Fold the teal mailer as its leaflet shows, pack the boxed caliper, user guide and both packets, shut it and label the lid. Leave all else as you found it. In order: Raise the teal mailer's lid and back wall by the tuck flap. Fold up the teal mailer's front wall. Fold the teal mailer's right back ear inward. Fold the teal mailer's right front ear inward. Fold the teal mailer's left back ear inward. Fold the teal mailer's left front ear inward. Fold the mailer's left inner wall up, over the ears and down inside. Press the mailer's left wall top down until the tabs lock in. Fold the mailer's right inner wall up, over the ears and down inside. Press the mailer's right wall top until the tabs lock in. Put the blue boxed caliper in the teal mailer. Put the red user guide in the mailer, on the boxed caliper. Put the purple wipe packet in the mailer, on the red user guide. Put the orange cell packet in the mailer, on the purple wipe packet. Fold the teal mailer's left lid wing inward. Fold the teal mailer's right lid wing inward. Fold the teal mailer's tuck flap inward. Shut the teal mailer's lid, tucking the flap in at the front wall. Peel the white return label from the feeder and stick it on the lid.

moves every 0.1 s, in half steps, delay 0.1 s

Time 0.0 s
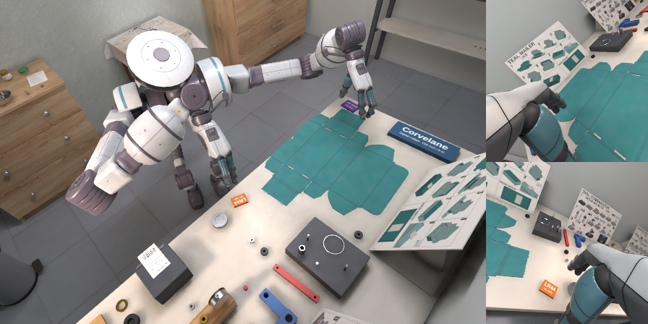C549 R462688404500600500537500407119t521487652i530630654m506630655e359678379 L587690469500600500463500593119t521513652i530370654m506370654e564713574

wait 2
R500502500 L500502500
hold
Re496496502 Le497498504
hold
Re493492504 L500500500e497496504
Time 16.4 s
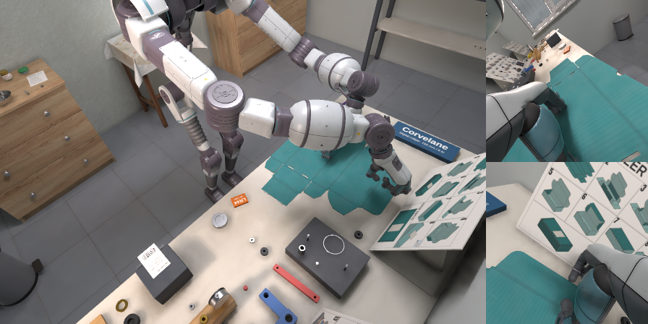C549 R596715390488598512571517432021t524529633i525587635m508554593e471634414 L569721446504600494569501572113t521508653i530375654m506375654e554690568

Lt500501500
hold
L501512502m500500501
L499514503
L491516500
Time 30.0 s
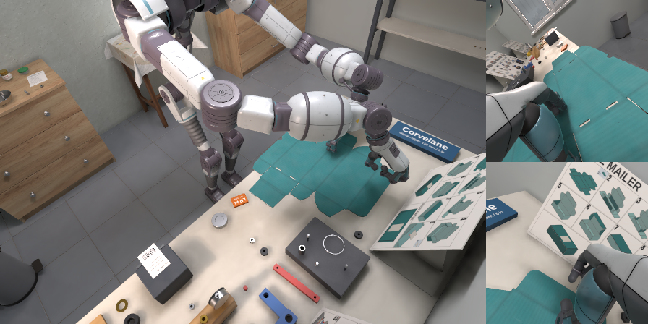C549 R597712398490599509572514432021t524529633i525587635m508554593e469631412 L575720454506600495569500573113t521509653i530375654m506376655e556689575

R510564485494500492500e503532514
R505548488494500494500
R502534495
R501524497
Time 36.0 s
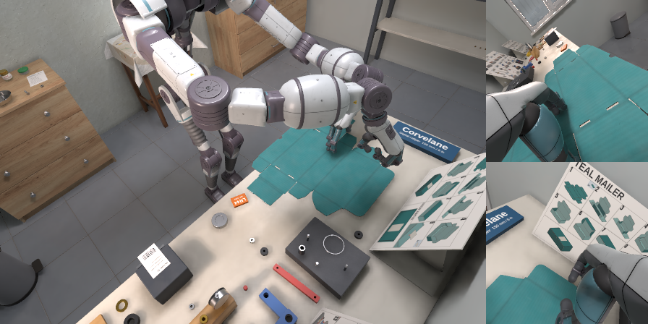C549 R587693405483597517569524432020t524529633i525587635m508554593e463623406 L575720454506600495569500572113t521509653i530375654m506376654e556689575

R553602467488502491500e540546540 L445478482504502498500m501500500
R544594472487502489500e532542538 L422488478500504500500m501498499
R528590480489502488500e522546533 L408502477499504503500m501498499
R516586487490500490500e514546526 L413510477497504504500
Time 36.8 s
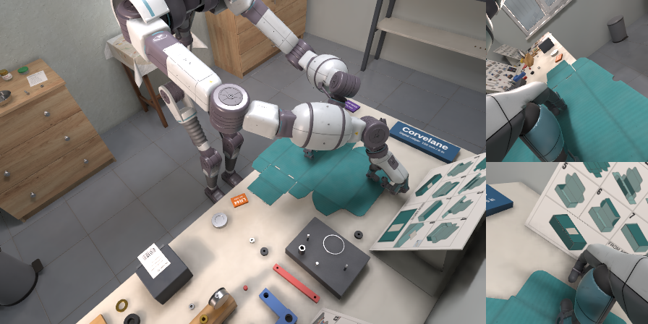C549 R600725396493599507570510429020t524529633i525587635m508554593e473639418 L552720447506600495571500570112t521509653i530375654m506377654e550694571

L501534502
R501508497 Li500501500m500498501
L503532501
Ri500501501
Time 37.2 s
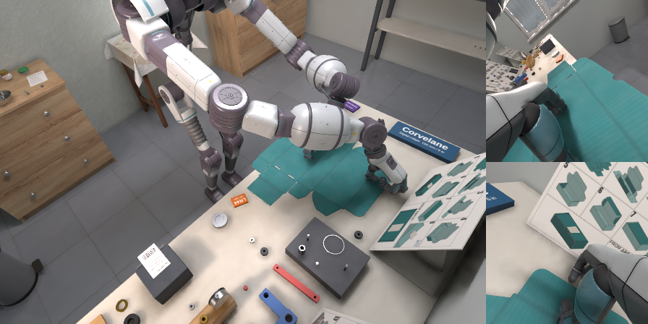C549 R600725397493600507570509429020t524529633i525586634m508554593e473640418 L552721447505600493571501570113t520509653i530376654m505377653e549694572

Lt502498501m501496502
R499504503
R495504507501500502500 Li500500501m501495502
R493504508502500504500i499501501
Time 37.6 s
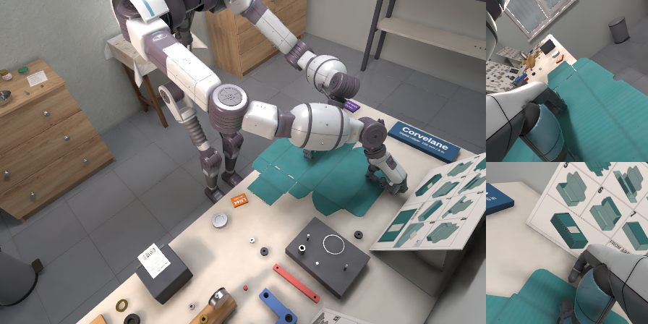C549 R599725397494600507570509429021t524529633i525587635m508554593e473640418 L552721447505600493571502570112t520509653i530376654m506378654e549694572

R494504506 Lt502498500
R495502503 Lm500494502
R496500500
R499496498502500504500i500497500 Li500501499
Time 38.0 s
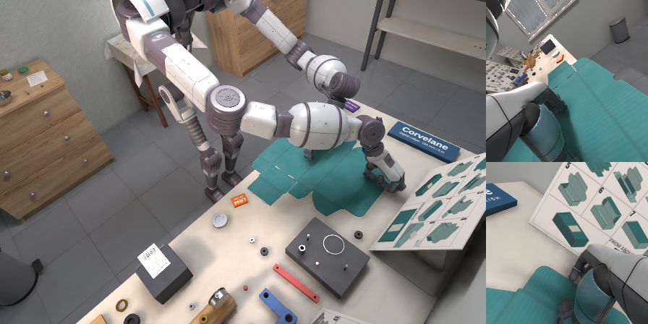C549 R598725399493599507570510429022t524529633i525591636m508554593e471640416 L552721447505600492571502570112t521509653i530376655m506377654e549694572

R501490497i501495499 Lt503497501m500494501
R501484497504500503500i501494499 Lm500493501
R501482497i501494499 Li500499500
R499476498505500504500i501493498
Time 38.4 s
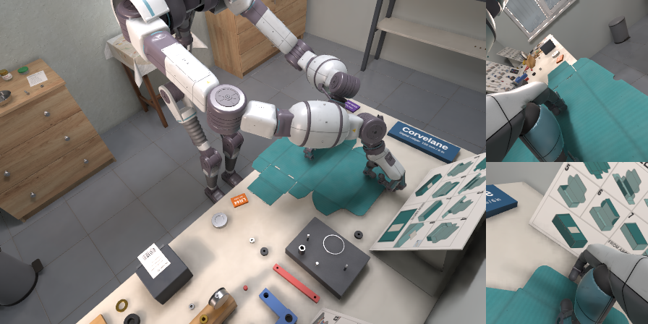C549 R598722399491599508570512429023t524529633i525591637m508554593e471638416 L552721447505600492571502570112t521509653i530377654m506377655e550694572

R500472500506500506500i501493498e505476497
R499466503506500508500i501492497 Lt502497501m499492501
R496462505508500507500i501492498
R493460508508500507500i501492498
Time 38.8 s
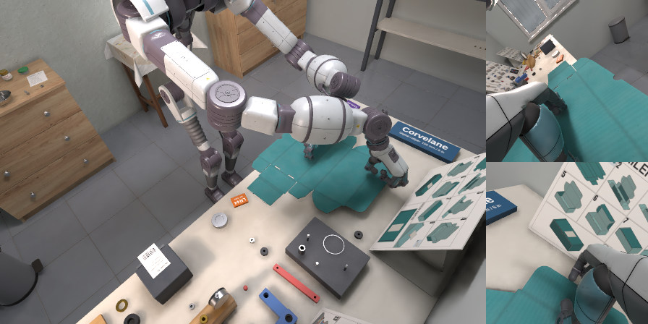C549 R597716399488599512569517430022t524529633i525590636m508554593e472634415 L552720447505600492571502570112t521509653i530376655m506377655e550694572

R490458510506500508500i501491497 Lt502497501
R487456514506500508500 Lm499492500
R484454517 Lm499491500
R481456519i501491498e481472478 Lt502497501
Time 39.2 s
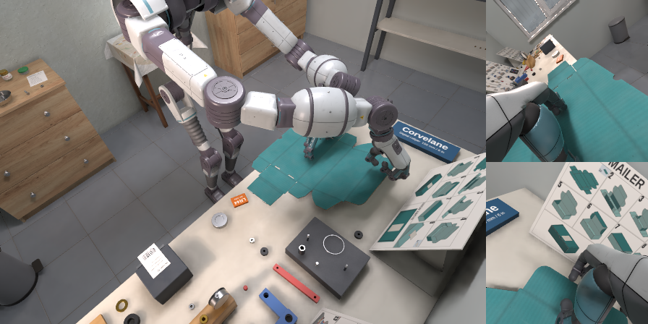C549 R595706401484597516568523430022t524529633i525589635m508554593e471630414 L552720447505600493571502570112t521508653i530376655m506377655e550694572

R479460520i501491498e479472477
R477466521e480478479 Lm498491501
R477472521i501491499
R484484513
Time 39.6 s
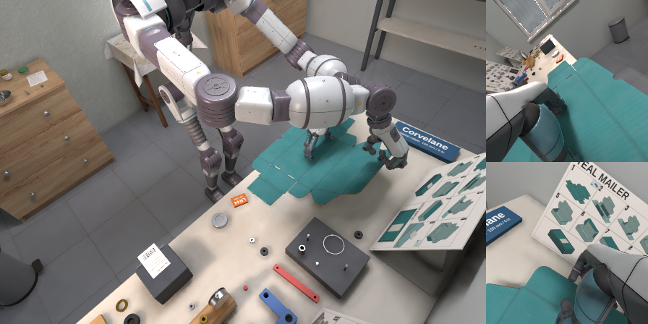C549 R591696405484597516568523430021t524529633i525587634m508554593e467624409 L552721447505600493571502570112t521508653i530376655m506376654e550694572

R494500506i500494500
Ri500496500
Ri500498501 Lm499490500
Ri500499501
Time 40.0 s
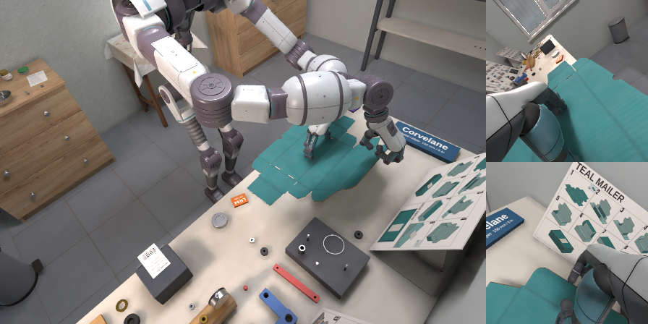C549 R590693407484597516568523431019t524529633i526583634m508554593e465623407 L552721447505600493571502570112t521508653i530376655m506376655e549694572

R498508501
R496502505i500500501
R494500506 Lt503498500
R501506497i500499500 Lm499490500
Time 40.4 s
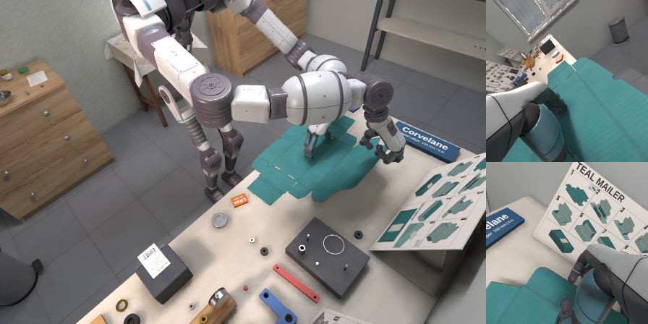C549 R589692407483597517568524431020t524529633i525585635m508554593e465623407 L552721448505600493571502570111t521508654i530376655m506376654e550694572

R509518488
R518522479 Lt503498501
R524522473i500499500
R528520471501500502500
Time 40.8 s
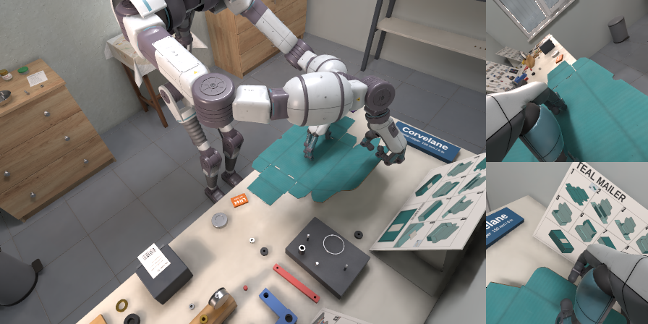C549 R591694406483597517568524431020t524529633i525586635m508554593e467624408 L552721447505600493571501570113t521508653i530376655m505374654e550694572

R528518471 L501526502t502496500i500502500m500498501
R525522480i500501499 L509494509505496502500t501496501i500503501m500501501
R524528489500500500500i500502500 L519460522505490502500t501486503i500509502m501506501
R523526497501500502500 L540444544506478503500t500474503i499517502m501512500
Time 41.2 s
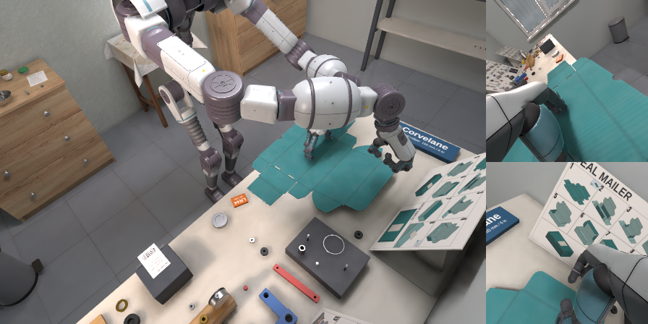C549 R596697401482597518568525431020t524529633i525585635m508554593e473626413 L553720448505600494571501571111t522506653i530377655m505373655e550694572

R522522502 L557456567507468505500t500472502i499518502m500512500
R518528504501500502500 L567480582506462506500t499513497i500492498m500499499
R517530502 L571492582503460505500t500520497i501489498m500498500
R515528499503500501500 L565508583503462505500t500515497i501494498m500501500e491502589
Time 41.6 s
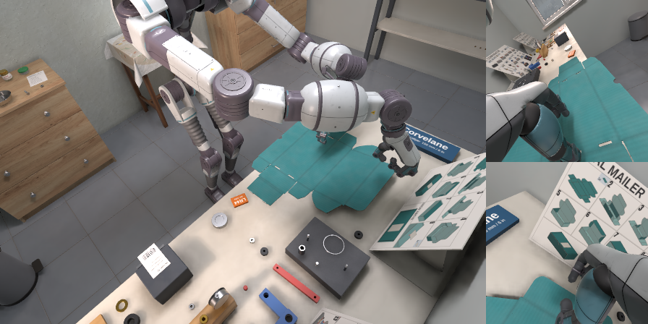C549 R600702400481596519567527431021t524529633i525587635m508554593e479628420 L564710461503600499554500584076t522485656i529391657m506384655e554691584

R511530499 L557522585502462504500t500498498i500506499m500508500
R511528499 L550528589503462501500t500491500i500509500m500510500
R513522500501500502500 L546526589502464499500t500490500i500510500m500511500
R512522505 L531528570500472500500t500489500i500510500m500511500
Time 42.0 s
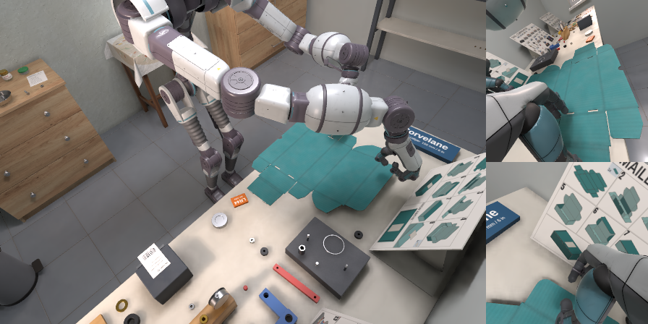C549 R603707400480596520567529432021t524529633i525587635m508554593e483630425 L576713479500600500528500596086t522496653i530389655m506389654e551691604

R507528505 L517532545500482500500t500490500i500510500m500511500
R508526502501500502500 L508532519t500490500i500504500m500505500
R507526501 L502532504t500497500i500505500m500505500
R509524504501500502500 L500532500t500498500
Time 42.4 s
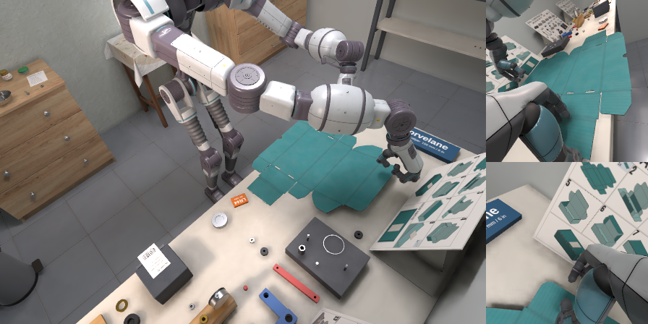C549 R606711401479595521567530432021t524529633i525587635m508554593e488632431 L581719490500600500513500599061t522483654i530401655m506402655e547691616

R505524504 L499532503i500502500m500501500
R506516506 Lt500487499i500508499m500504499
R504512500 L499534503t501477496i500516497m500507498
Lt502475496i500519497m500508498
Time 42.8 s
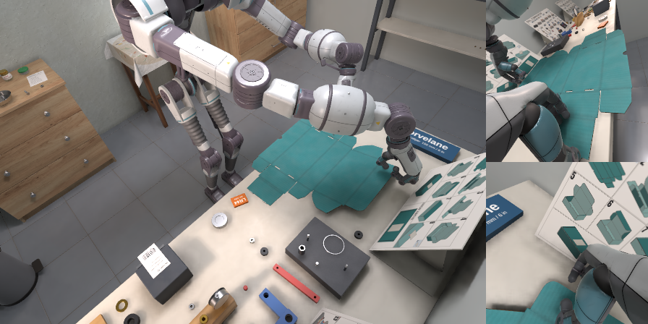C549 R606715402478595522567531432021t524529633i525587635m508554593e492634436 L581720490500600500513500599058t521481653i530401655m506405654e546691616

R504504498501500502500 Lt501478496i500515498m500504499
Lt501486499i500500501m500499501
Lt500491499i500498501m500500501
R504504495 Lt500499501i500492502m500495502
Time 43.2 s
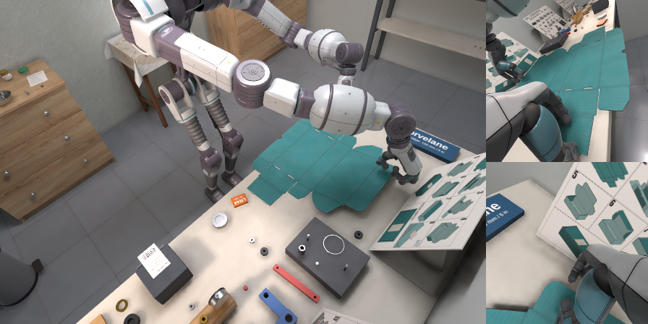C549 R606715402478595522567531432021t524529633i525587635m508554593e492634437 L581720491500600502513498599037t522472652i530418652m506412653e547690616

Lt500501501i500491502
R503512501 Lt500503501i500489502m500494501
R498526505502500499500 Lt500504501m500494501
R494532510503500501500 Lt500504501i500490502
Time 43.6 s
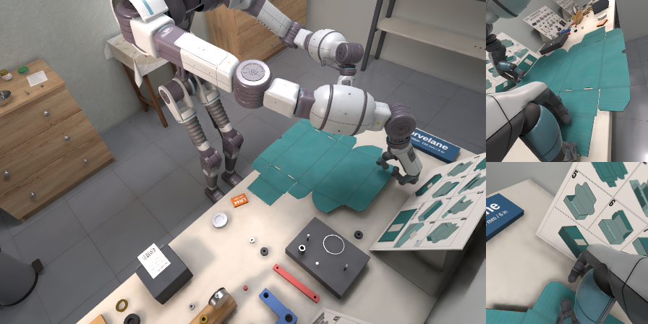C549 R606716402478595522567531432021t524529633i525587635m508554593e492634437 L581720490500600501513499599039t522473652i530416653m506410653e547690616

R493522513 Lt500504501
R491510516 Lt500504501
R485504515501500502500 Lt500504501i500491502m500497501
R485500515504500503500
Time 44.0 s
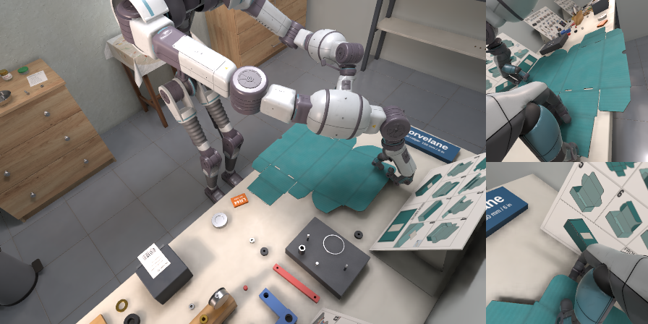C549 R604720405477595523566532433021t524529633i525587635m508554593e488637433 L581720490500600501513499599042t521474652i530415653m506408653e547691616

R488496516 Lt500505501i500491502
R492484518504500503500
R493470522505500504500m500500499e490480481
R496454522507500505500i501495498
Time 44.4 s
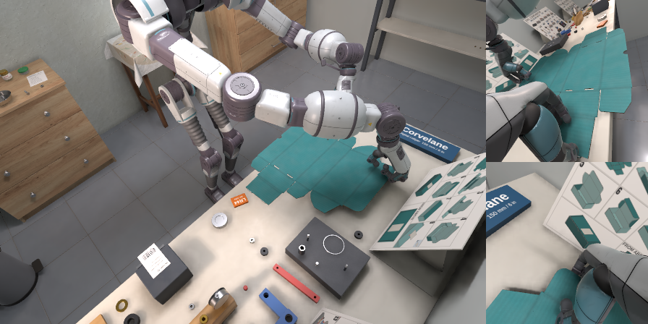C549 R600718408476594524566534433023t524529633i525591637m508555594e483637427 L581720490500600501513499599044t521475652i530414653m506407653e547691616

R499448523507500505500i501493497m500499499
R497448524507498505500t500502500i500498500
R496446527508498507500t501508498i501492498m500499498
R491448530508498507500t501513496i502486495m500500496
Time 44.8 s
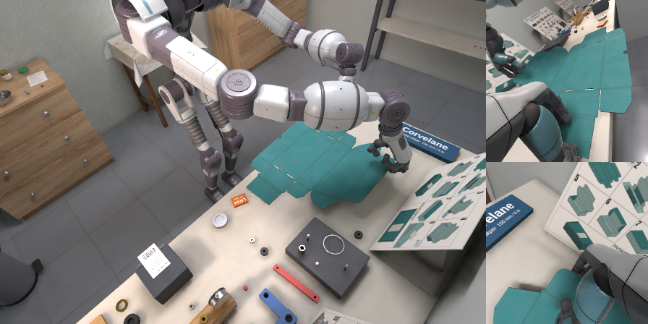C549 R598706411474593527564538433023t524530633i524593637m509554592e482631423 L581720490500600501513499599044t521475652i530414653m506407653e547691616

R488448532508498507500t502518494i504478492m500500496
R486450533508498507500t501509498i503484494m500500496e490472481 Li500491501
R487454534508498507500t501506498i503485493m500500496e491474484
R488464529t499498501i501494497m500500497e492482489
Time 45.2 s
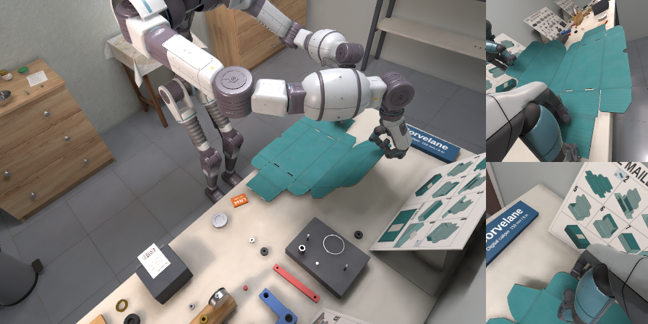C549 R595694417470590531563543435001t526546628i526583635m509553585e480626420 L581720490500600501513499599044t521475652i530414653m506407653e547691616

R493472520505500504500t500501500i501493497m500501497
R497482511t500498501i500499500m500501497
R500494504t500502499i500497499
R502496504503498501500t500498500i500501501m500501498
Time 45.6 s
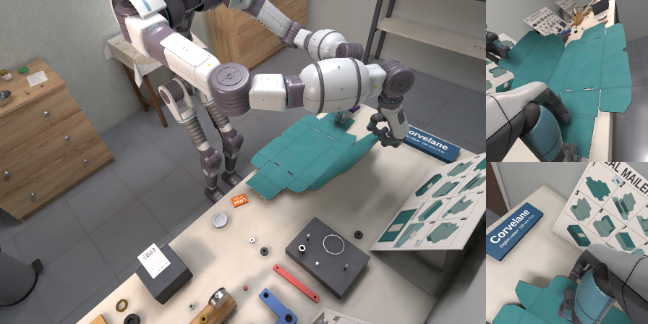C549 R592687422468589533562546436000t526547629i527576632m509554580e478623418 L581720490500600501513499599045t521475652i530412653m506407654e546690616

R504496503t500502499i500497499m500502499
R503498501t500498500i500501500m500502498
R501500502t500502499i500496498m500501499
Rt500502499m500500501
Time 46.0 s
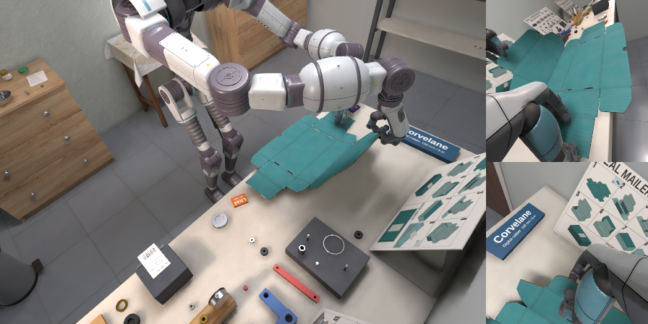C549 R592685422468589533562547437000t526547628i527577633m509556578e478622417 L581720490500600501513499599045t521475652i530412653m506407653e546690616

R504502498t501515495i503484493
Rt501515496
Rt501512497i502488495
R504504500t502513495i503486493
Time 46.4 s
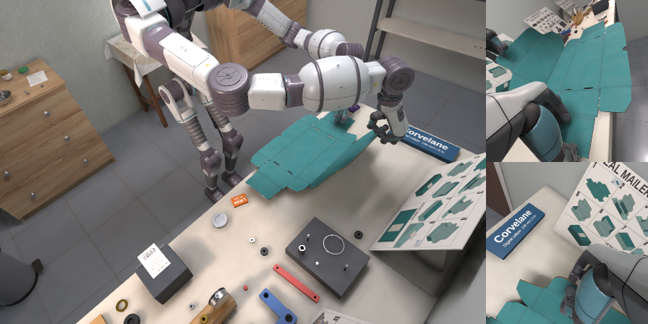C549 R591685422468588533562547437000t526552628i527572632m509556578e477622417 L581720490500600501513499599045t521475652i530412653m506407653e546690616

Rt502513494i503484492
Rt502513493i503483491
Rt501514493
R491494512496500497500i504482490
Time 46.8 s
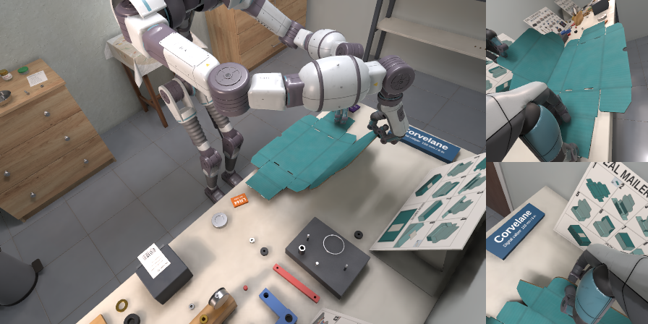C549 R591685422468588534562547437000t525553630i527573634m509556579e477622417 L581720490500600501513499599045t521475652i530412653m506407653e546690616

R466472534488500491500
R446458552483500484500
R436456559482500483500e430478442
R435464565482500483500e439478453
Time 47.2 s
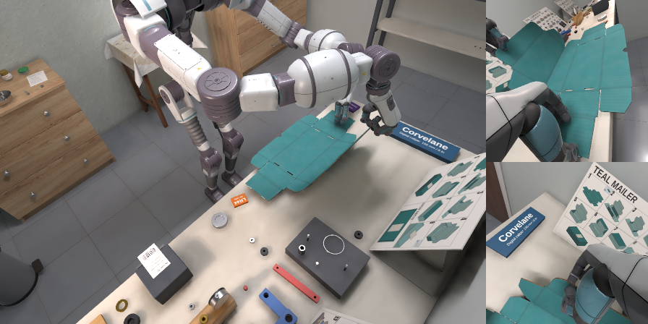C549 R585679428474593526565537433000t525553631i527572635m509556579e468621409 L581720490500600501513499599045t522475652i530412653m506407653e546690616

R436474571483500484500t503515491e450486466
R437482573483500484500e459490474
R436492571483500486500e467496481
R436500571483500486500e477502487
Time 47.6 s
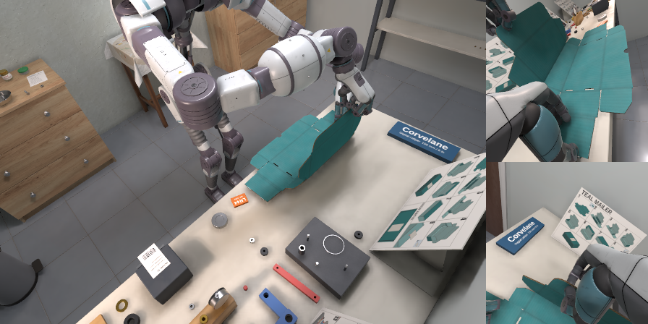C549 R571672442489599511569515429000t525553631i527573634m509556579e456617400 L581720490500600501513499599046t521475652i530412653m506407653e547691616

R435512573484500488500e487508493
R434524572485500490500e495514498
R435534569487500489500e499520503
R437544565488500491500e506528508
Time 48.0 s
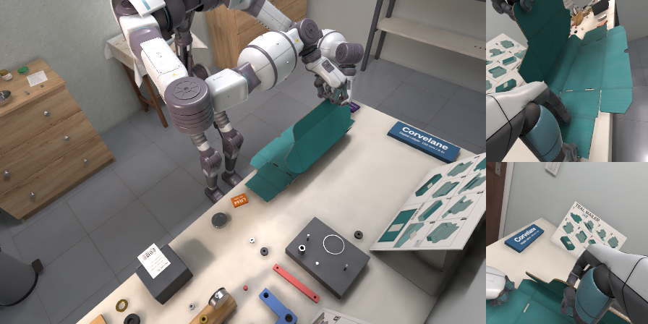C549 R556672457503600498570496428000t525552632i527573635m509556579e452618398 L581720490500600501513499599046t521475652i530412653m506407653e546691616

R441552563489500492500t503518489e516534512
R446560561489500492500e524540519
R452566555487500493500e526546523
R459572550487502493500t503520487e530550530
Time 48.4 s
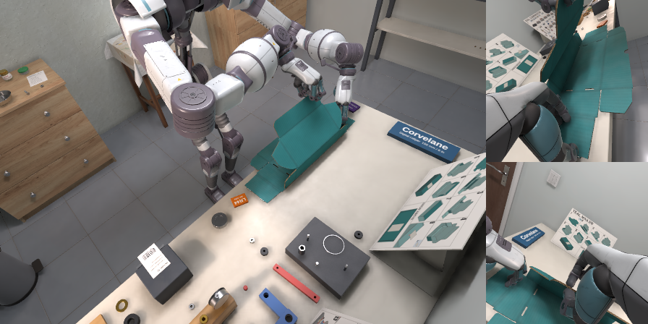C549 R543681470514598488569481430000t525550633i527573634m509556579e453624400 L581720490500600501513499599046t521475652i530412653m506407654e547691616

R461582550489502492500e532556535
R466590548489500492500t503521486i503483491e534564538
R474596544486500491500e534568543
R481596537488500491500e531566545
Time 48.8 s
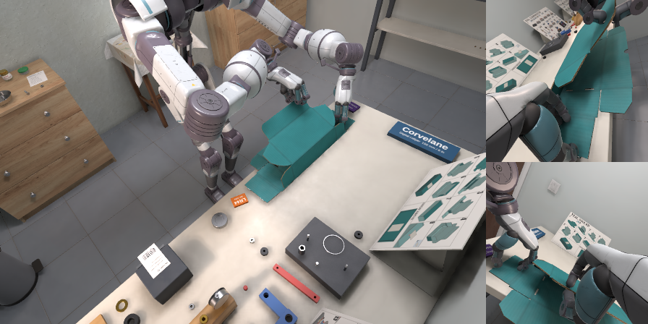C549 R533695480523595478566468432000t525548634i529573633m509556579e459635406 L581720490501600501513499599046t521475652i530411653m506407654e546691616

R486594528489500492500t502524484i495485493e524560541
R487588518489500497500e512560535
R491576509490500499500t505524484i496486496e492566527
R497566506492500498500e462588523
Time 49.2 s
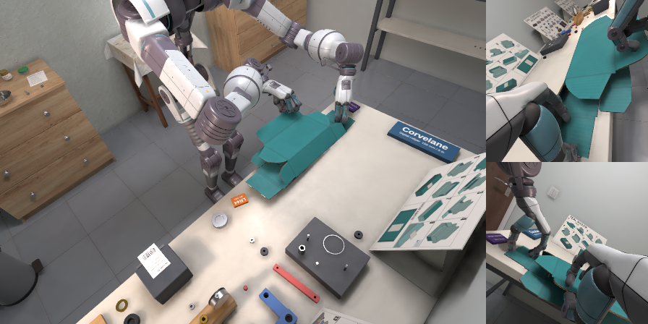C549 R528712487532590469562456435000t520547634i529572631m509556579e464648414 L581720490500600501513499599046t522475652i530411653m506406654e547691616

R499564510492500498500t510525482i502486497e447602524
R499554510495500498500e464574522
R500534504t509526481i502487498e486534512
hold
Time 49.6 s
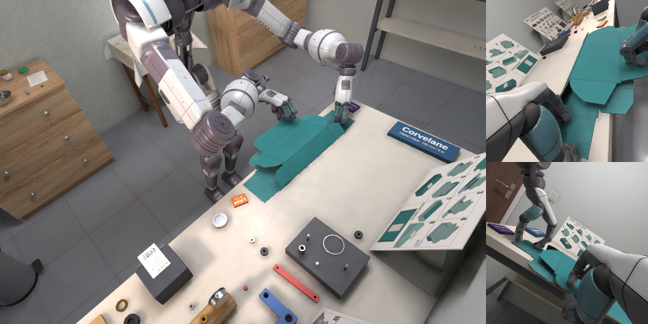C549 R527723489537586464559449438000t522545635i528572630m509556579e456665419 L581720490500600501513499599046t520475652i530411653m506406654e546691616

hold
R502512499499500507500t508527480i501488499
hold
hold
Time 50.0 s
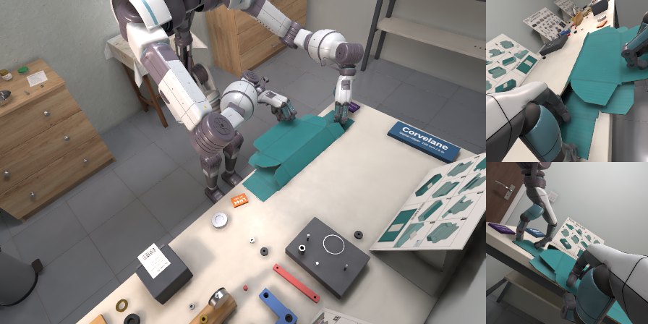C549 R527724489537585464559448438000t522545636i528572630m509556579e456666419 L581720490500600501514499599046t520475652i530411653m506406654e547691616

Rt509527479i502488500
R504510498
hold
hold
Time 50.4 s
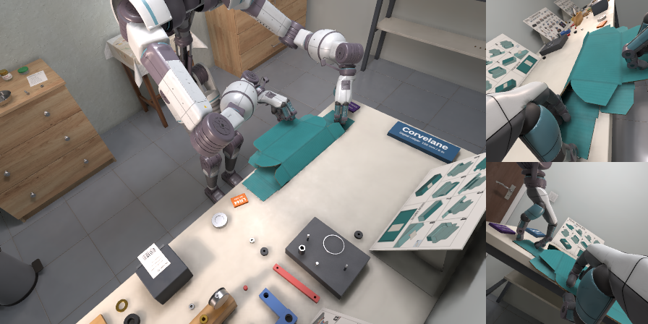C549 R526724489537585464559448438000t523545636i529572631m509556579e456666419 L581720490500600501514499599046t520475652i530411653m506406654e547691616

Rt508528478
Ri500489500
hold
hold
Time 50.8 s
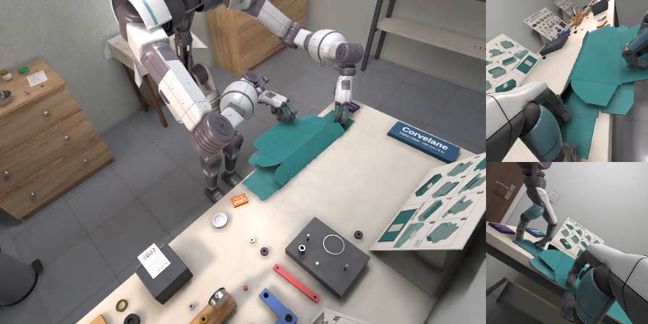C549 R526724489537585464559448438000t523546635i529572631m509556579e456666419 L581720490500600501514499599046t520475652i530411653m506406654e547691616

Ri500490502
hold
hold
hold
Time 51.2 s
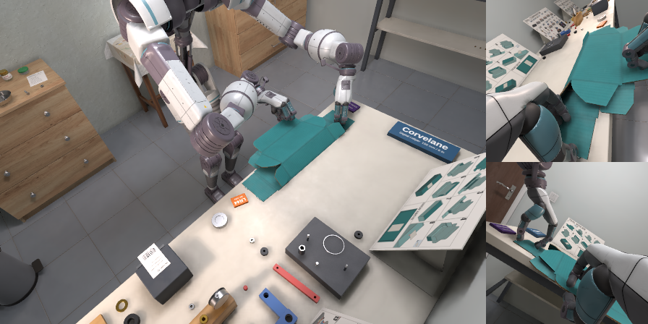C549 R526724489537585464559448439000t522546636i527572631m509556579e456666419 L581720490500600501514499599046t520475652i530411653m506406654e547691616

hold
hold
R507504496502502508500
R513470491507502512500
